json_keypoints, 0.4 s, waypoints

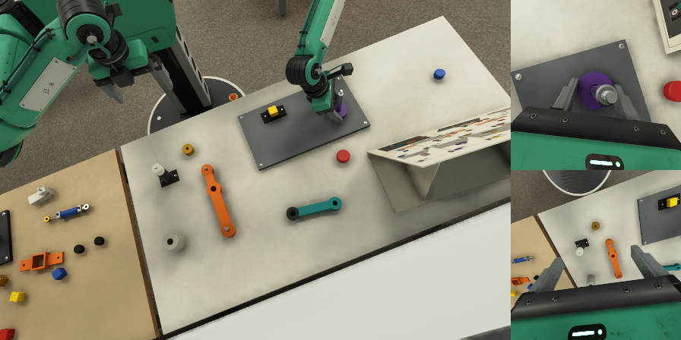R 418 73 319, 0 0 -100, 0 100 0, 110. L 446 548 31, 17 47 -87, 94 -34 1, 57. Camera 899 310 891, -36 -5 -93, 23 96 -14
{"right": {"points": [417.8, 73.5, 438.6, 417.6, 8.3, 318.7, 417.6, 138.3, 318.5]}, "left": {"points": [424.9, 492.0, 135.4, 481.6, 535.0, 31.6, 409.6, 560.9, 31.1]}}

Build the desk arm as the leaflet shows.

{"right": {"points": [418.0, 73.5, 438.4, 417.9, 8.4, 318.5, 417.9, 138.4, 318.4]}, "left": {"points": [424.9, 493.2, 129.6, 477.1, 538.2, 25.9, 414.3, 560.7, 25.5]}}
